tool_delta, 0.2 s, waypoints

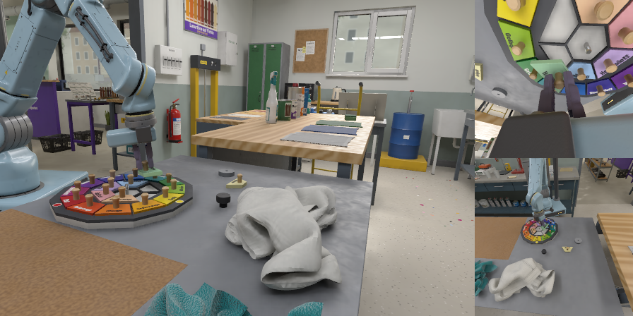R -209 183 705, 10 99 8, -93 12 -35, 14. Base. Camera 268, 1 23 97, 100 -3 0

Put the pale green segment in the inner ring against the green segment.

R502502517500501505496 B500500500
